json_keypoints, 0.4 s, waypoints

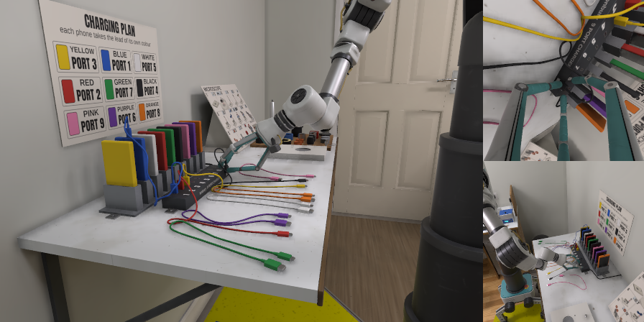R 532 -283 38, 77 0 -63, 63 0 77, 30, tips 0 -10 198, 23 13 200, -23 14 200. Base. Camera 214 562 286, 30 -92 -25, -95 -30 -2
{"arm": {"points": [438.9, -283.2, 113.7, 515.9, -283.0, 18.4, 547.6, -283.0, 57.0], "thumb": [0.0, -10.1, 198.3], "index": [23.2, 13.4, 199.6], "middle": [-23.4, 13.7, 199.9]}, "base": [0.0, 0.0, 0.000]}

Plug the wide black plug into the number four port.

{"arm": {"points": [466.3, -284.5, 134.2, 521.5, -284.1, 25.1, 558.2, -284.1, 53.7], "thumb": [0.0, -4.4, 200.4], "index": [23.4, 13.6, 199.5], "middle": [-23.5, 13.8, 199.8]}}
